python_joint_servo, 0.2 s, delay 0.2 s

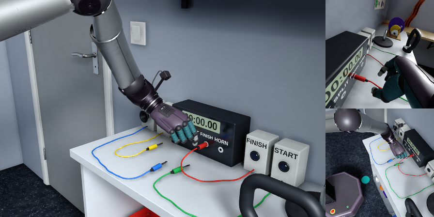R joints 31 73 42 89 60 -70 -15, 649 -142 76, 43 -9 -90, 7 -99 14, 18, tips 16 23 124, 15 70 125, 6 43 74, -10 40 66, -21 39 59. Torso joints 770. Camera 72 -801 469, 56 76 -32, 81 -59 0
arm.servo_j([0.545, 1.275, 0.740, 1.559, 1.055, -1.215, -0.270])
arm.gripper.move(0.018)
arm.move_thumb(0.016, 0.023, 0.124)
arm.move_index(0.015, 0.070, 0.125)
arm.move_middle(0.006, 0.043, 0.074)
arm.move_ring(-0.010, 0.040, 0.066)
arm.move_little(-0.021, 0.039, 0.059)
torso.move(0.770)

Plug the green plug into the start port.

arm.servo_j([0.688, 1.221, 0.766, 1.730, 1.051, -1.142, -0.197])
arm.move_thumb(0.015, 0.023, 0.124)
torso.move(0.768)
